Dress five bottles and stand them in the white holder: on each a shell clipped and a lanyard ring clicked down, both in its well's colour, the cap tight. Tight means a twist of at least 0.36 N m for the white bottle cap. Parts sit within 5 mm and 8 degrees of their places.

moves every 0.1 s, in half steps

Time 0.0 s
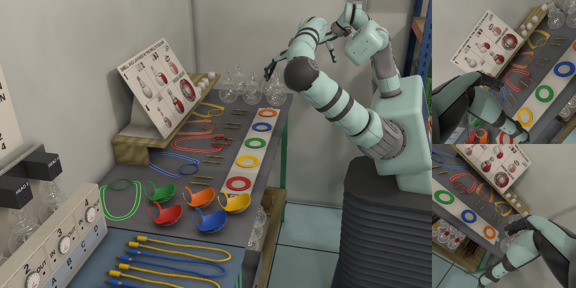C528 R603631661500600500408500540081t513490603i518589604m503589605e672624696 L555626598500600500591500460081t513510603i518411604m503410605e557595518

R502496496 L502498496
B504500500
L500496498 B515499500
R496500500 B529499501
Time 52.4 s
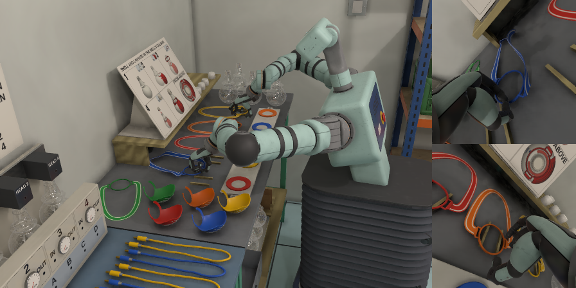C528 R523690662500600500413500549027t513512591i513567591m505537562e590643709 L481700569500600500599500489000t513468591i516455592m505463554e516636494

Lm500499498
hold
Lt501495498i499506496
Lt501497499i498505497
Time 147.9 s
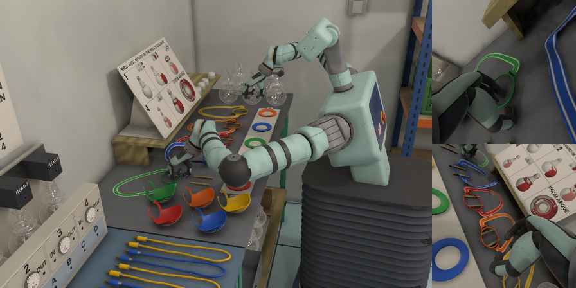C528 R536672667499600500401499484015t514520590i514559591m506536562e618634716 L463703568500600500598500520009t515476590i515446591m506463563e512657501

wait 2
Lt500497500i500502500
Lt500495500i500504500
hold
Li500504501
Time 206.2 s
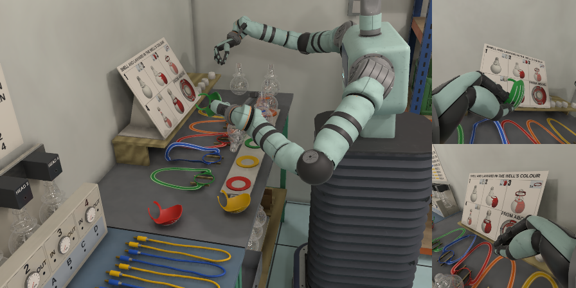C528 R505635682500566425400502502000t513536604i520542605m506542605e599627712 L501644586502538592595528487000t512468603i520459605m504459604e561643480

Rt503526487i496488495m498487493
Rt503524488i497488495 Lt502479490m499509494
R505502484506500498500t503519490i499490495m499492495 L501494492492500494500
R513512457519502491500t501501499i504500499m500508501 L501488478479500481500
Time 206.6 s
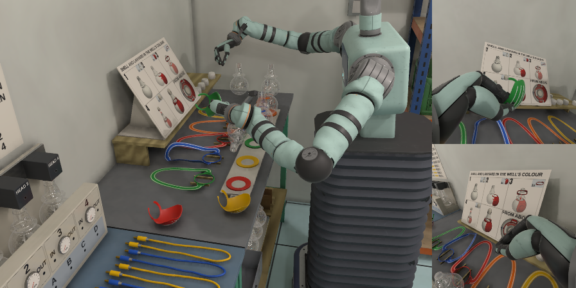C528 R506636680501569428400504503000t513538603i517544606m505540604e599627713 L501644585503542590596524485000t513468603i520460605m507459604e560641479

R516524431533502488500t500477502i504518501m502527502 L500482462472500474500m498509495e470378464
R516532409545502489500t500465501i502527500m501530501 L496478444471498478500
R513538393553504489500t500468501i501525500m500527500 L490476431475498484500
R509544382557504490500i501518499e426486469 L486476431481498489500m501511494
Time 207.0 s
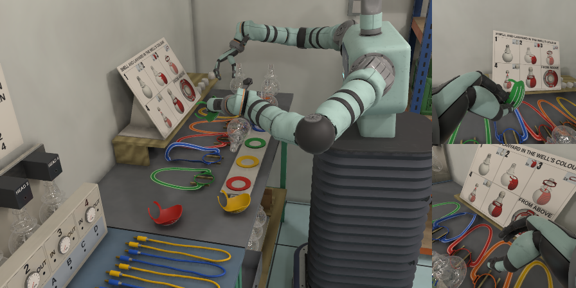C528 R509645660507590457401511508048t513509605i520569606m506570605e595621712 L500640572509558581599506484000t512468603i520460605m502459604e557616470

R504544378559504490500e399494446 L484478433485498491500
R498546378561506492500e381492420 L484480433486498493500
R496546379561506494500e376490396 L484482433488500495500
R498546378559504494500 L486484433490500497500
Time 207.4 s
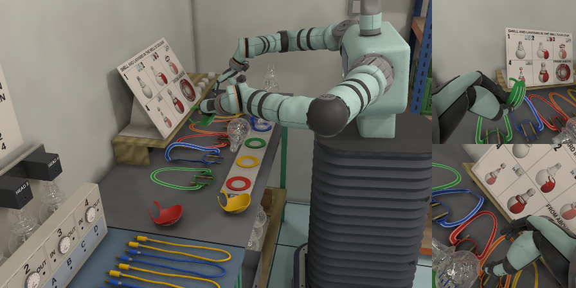C528 R508657634512599501402512517058t513504604i520575605m505574605e571619695 L495637556511565575599500485000t512468603i520460605m504459605e562602466

R499546382556504496500 L488482433492500499500
R503548392554504497500 L492484433494502500500
R506550404548504497500 L494486436494504500500
R507550418542504497500 L494486437496504502500
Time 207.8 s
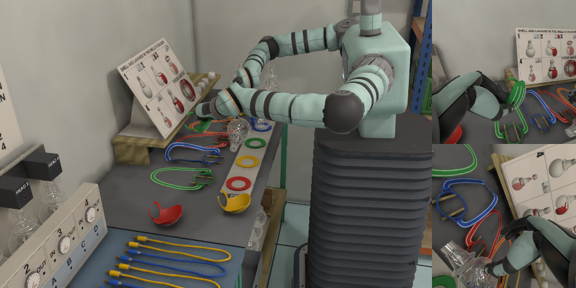C528 R508668612515591539403505524058t513504604i520575605m505574605e552617663 L493634541512569572599499484000t512468603i520460605m504459605e569598462

R510550438536504498500 L496486444496506502500
R514554467530504500500 L499488452496508500500
R514552493522502501500 L501490460498510502500
R513540513 L502490468498512502500
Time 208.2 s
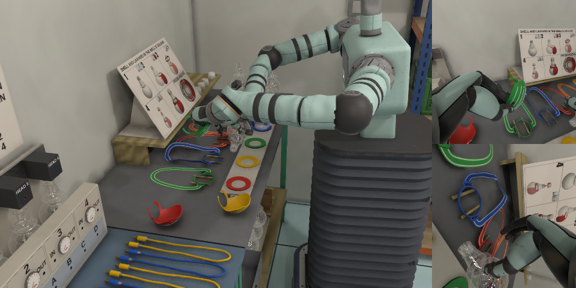C528 R510678606515581557404500526058t513504604i520575605m505574605e551621643 L492633531516570570598500478000t512468603i520460605m504459605e573597460

R509526519 L503492478498512502500
R505512512
hold
hold
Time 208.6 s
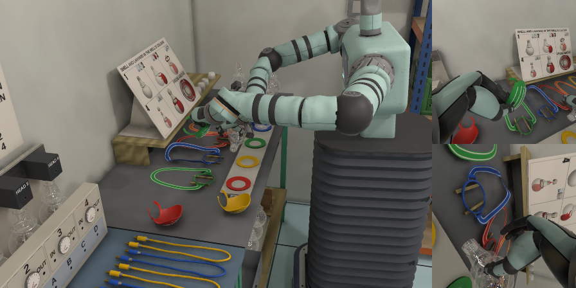C528 R511682608515581557404500526058t513504604i520575605m505574605e551623645 L492632528519571568596500473000t512468603i520460605m504459605e573598460

hold
hold
hold
R506496504 L502496504
L502496504
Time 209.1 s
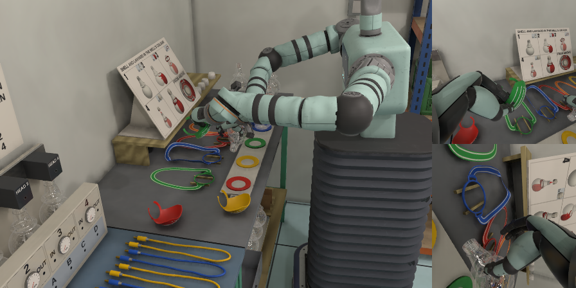C528 R511682608515581557404500526058t513504604i520575605m505574605e551623645 L492632528519571568596500473000t512468603i520460605m504459605e573598460

hold
Li496513494m500511493
R502498502
R504500504
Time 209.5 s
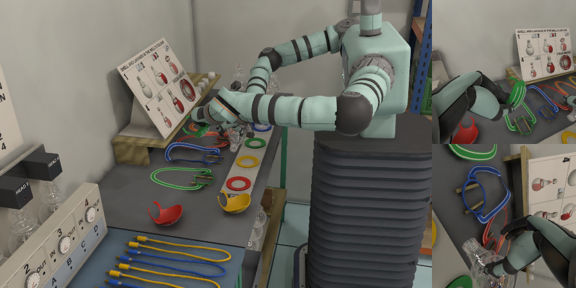C528 R511682608515581557404500526058t513504604i520575605m505574605e551623645 L492632528519571568596500473000t511468603i519460605m505459605e573598460

R507514512502500500500e506520506
R511530523504498500500
R510536527504496498500
R510534525504496498500
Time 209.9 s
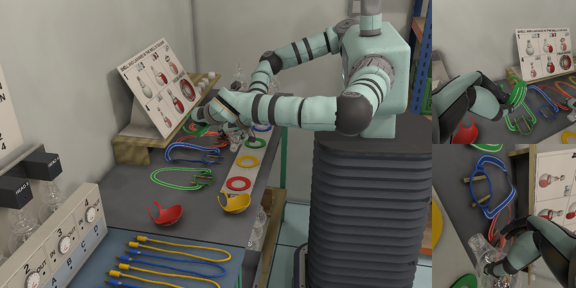C528 R512688612515579559403500525058t513504604i520575605m505574605e553628648 L492632528519571568596500473000t511468603i519461605m505459605e573598460

R511528521
R509522517
R507518514502500500500
R505512512
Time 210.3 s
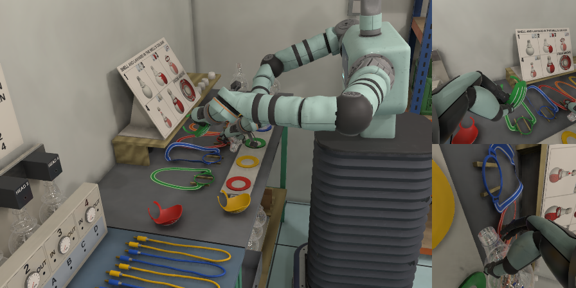C528 R514694616515578560403500524058t513504604i520575605m505574605e554631650 L492632528519571568596500473000t511468603i519461605m505459605e573598460

R503504508
hold
hold
Rt500503500i500498500m500498500
Rt500505500i500496500m500495500 Lt504478490
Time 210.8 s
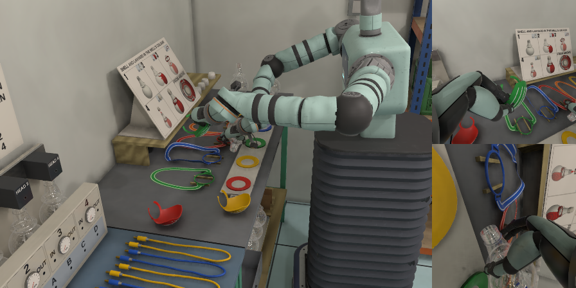C528 R514695617515578561403500524056t513505604i520574605m505574605e554632650 L492632528519571568596500473000t511468603i519461605m505459605e573598460

Rt500505500i500496500
Rt500505500i500496500m500495500
Rt500505500i500495500m500495500
Ri500495500m500495500
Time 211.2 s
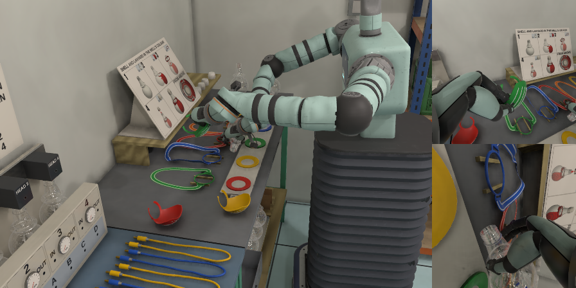C528 R514695617515578561403500524045t513511605i520568605m505567605e554632650 L492632528519571568596500473000t511468603i519461605m505459605e573598460

Rt500504500i500495500m500495500
Rt500504500i500495500m500495500
Rt500504500i500495500m500495500
Rt500504500i500494500m500495500
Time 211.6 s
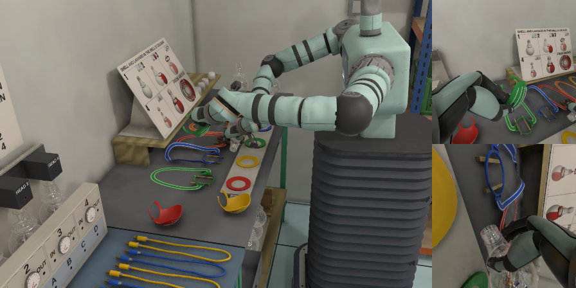C528 R514695617515578561403500524037t513514605i520563606m505563605e554632650 L492632528519571568596500473000t511468603i519461605m505459605e573598460

Rt500499500i500494500m501500500
Ri500494500m500501500
Ri500496500
Rt500511499i499496499m500494499
